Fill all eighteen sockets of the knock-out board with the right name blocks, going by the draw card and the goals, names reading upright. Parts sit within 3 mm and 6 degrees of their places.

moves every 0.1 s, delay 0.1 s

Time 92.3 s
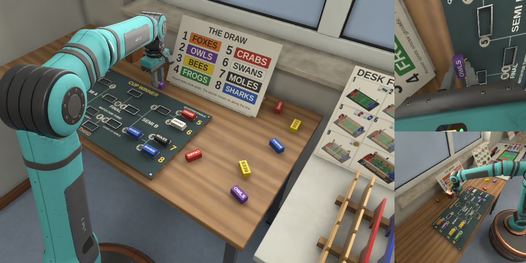C546 R460674484500600500445500417023

R429496522
R429497522500501500500
R428498523
R428499523501501500500
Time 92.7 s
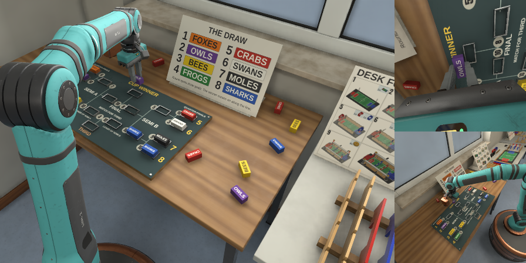C546 R438673491500600499444500417023

R428501523501501501500
R433503521
R440504519500501501500
R455508514
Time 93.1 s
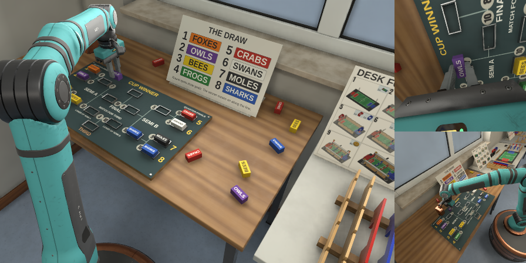C546 R416674498500600500443500418023

R472514508
R487516503
R496515500
R499510499
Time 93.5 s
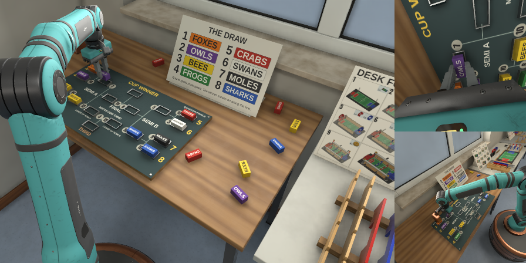C546 R405677502500600499443500418023

hold
hold
hold
hold
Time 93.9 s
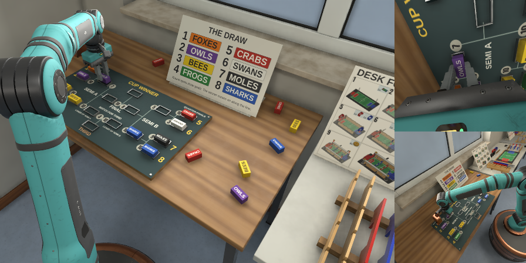C546 R405680502500600500443500418023

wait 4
R500504499
R500510499
R500511499
hold
hold
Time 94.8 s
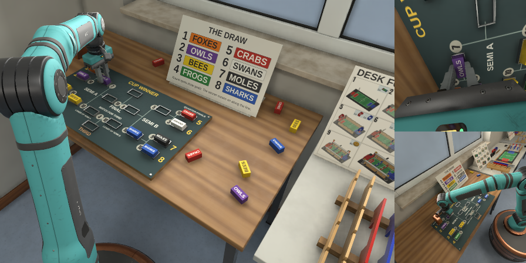C546 R405683502500600499443500418023

hold
R500500499501500500540
R500500499501500500540
R500499498501500500528
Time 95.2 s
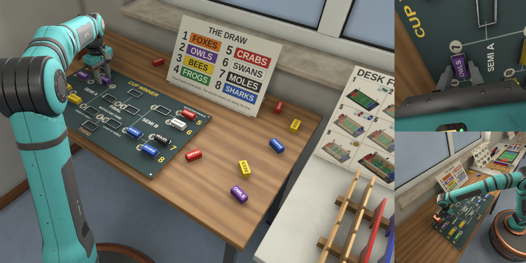C546 R405684502500600500443500418048

hold
R500496498
R500488499
R502478501500501500500
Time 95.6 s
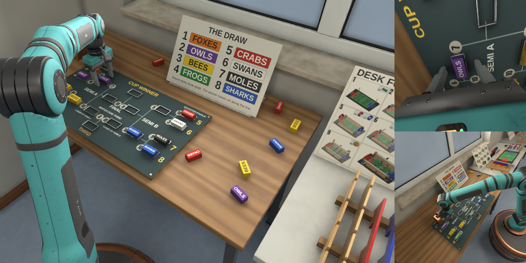C546 R405683502500600500443500418066

R515474511500503500500
R530476522500505500500
R546482534500508500500
R555487540500509500500
